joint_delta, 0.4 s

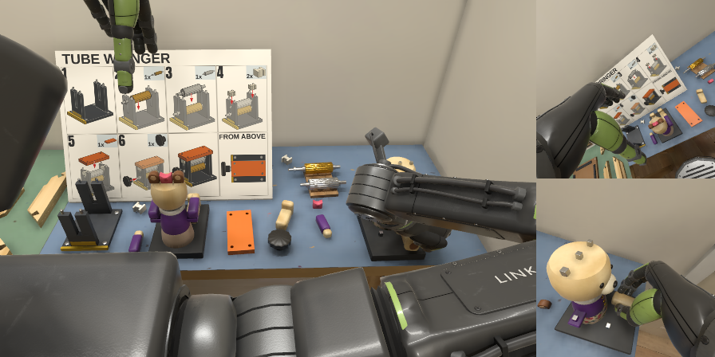R joints -3 107 -14 134 48 -83 155, 368 -473 44, 43 -4 -90, -5 -100 2, 15, tips 16 32 124, 24 61 125, 7 62 125, -10 43 56, -22 42 51. L joints 137 6 -78 89 100 -103 85, 354 -63 361, 0 0 -100, -100 0 0, 96, tips 15 12 123, 21 -106 124, 4 -106 125, -13 -107 122, -28 -104 102. Torso joints 283. Camera -109 -205 546, 78 -3 -62, -4 -100 0

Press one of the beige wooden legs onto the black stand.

R513507485500503509499485t501529488i498489496m498483491r500500500l500500500
